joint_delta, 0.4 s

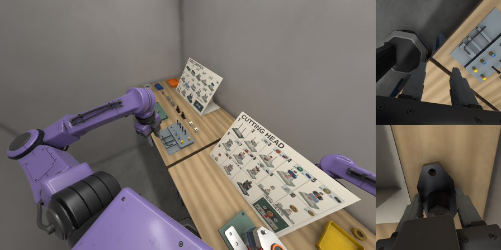R joints 110 48 43 89 -55 -70 -15, 539 -320 28, 0 0 -100, 91 -41 0, 56. L joints 150 98 43 137 -37 -131 1, 337 334 200, 0 0 -100, 100 0 0, 42. Torso joints 786. Base. Camera 121 38 651, 59 33 -73, 49 -87 0

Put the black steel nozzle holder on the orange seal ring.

R641533517540603336507488 L500501500501500499500500 B500500500
